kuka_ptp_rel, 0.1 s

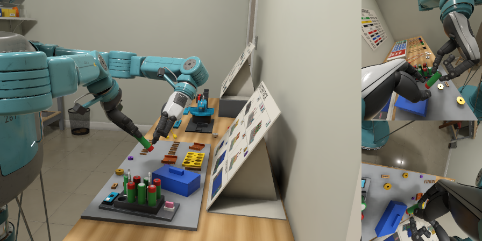R joints 104 29 -94 120 68 -56 -33, 463 0 155, 71 0 -71, -36 86 -36, 5, tips 15 32 124, 16 60 125, 7 44 63. L joints 94 9 -82 46 126 -86 -41, 515 11 146, -48 -1 -88, -7 100 2, 14, tips 15 -26 124, 16 -67 126, 7 -44 69. Torso joints 282. Camera 611 -827 442, -3 96 -28, 100 4 2

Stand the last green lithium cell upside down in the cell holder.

R: PTP_REL {A1 0.49, A2 0.99, A3 0.57, A4 -0.27, A5 2.90, A6 -0.10, A7 -1.15}
R: GRIP(0.0)
L: PTP_REL {A1 1.51, A2 4.80, A3 -2.07, A4 7.34, A5 -0.02, A6 4.25, A7 4.35}
L: GRIP(15.3)
